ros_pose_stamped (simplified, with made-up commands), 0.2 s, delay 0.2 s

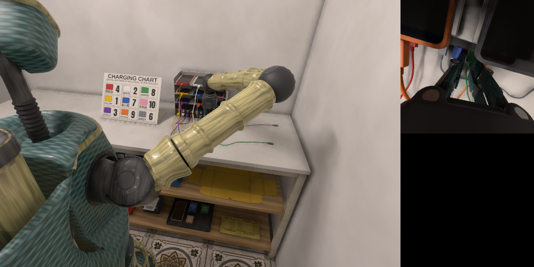R 785 -354 796, 16 0 -99, -3 -100 0, 20. Base. Camera -329 -453 1392, 84 11 -54, 15 -99 3
pose: {position: {x: 0.7848, y: -0.3542, z: 0.7963}, orientation: {x: 0.997, y: -0.017, z: 0.079, w: 0.001}}
gripper: {position: 0.0198}
base: {forward: 0.0000, left: 0.0000, turn_left: 0.000}

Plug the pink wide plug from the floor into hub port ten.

pose: {position: {x: 0.7808, y: -0.3546, z: 0.8072}, orientation: {x: 0.997, y: -0.017, z: 0.080, w: 0.001}}
gripper: {position: 0.0202}
base: {forward: 0.0000, left: 0.0001, turn_left: 0.000}
